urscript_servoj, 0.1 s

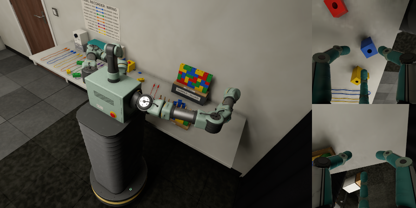R joints 126 83 -124 85 -123 112 -80, 390 -603 190, 0 0 -100, -72 -70 0, 60, tips 0 -38 147, 33 19 147, -33 19 147. L joints 86 49 -99 138 -132 101 -87, 336 198 89, 0 0 -100, -82 -58 0, 69, tips 0 43 146, 37 -21 146, -37 -21 146. Torso joints 412. Base. Camera -575 -573 1069, 65 32 -69, 52 -85 10
servoj([2.2043, 1.4408, -2.1671, 1.4785, -2.1429, 1.9614, -1.3994]) # right
rq_move(147) # right
set_thumb([0.000, -0.038, 0.147]) # right
set_index([0.033, 0.019, 0.147]) # right
set_middle([-0.033, 0.019, 0.147]) # right
servoj([1.4939, 0.8578, -1.7256, 2.4044, -2.3121, 1.7685, -1.5139]) # left
rq_move(131) # left
set_thumb([0.000, 0.043, 0.146]) # left
set_index([0.037, -0.021, 0.146]) # left
set_middle([-0.037, -0.021, 0.146]) # left
set_torso([0.412])
set_base([0.000, 0.000, 0.0000])

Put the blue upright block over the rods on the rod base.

rq_move(148) # right
set_index([0.032, 0.019, 0.147]) # right
servoj([1.4783, 0.8633, -1.7393, 2.4028, -2.3366, 1.7590, -1.5074]) # left
set_thumb([0.000, 0.042, 0.147]) # left
set_index([0.038, -0.021, 0.146]) # left
set_base([0.000, 0.000, 0.0003])
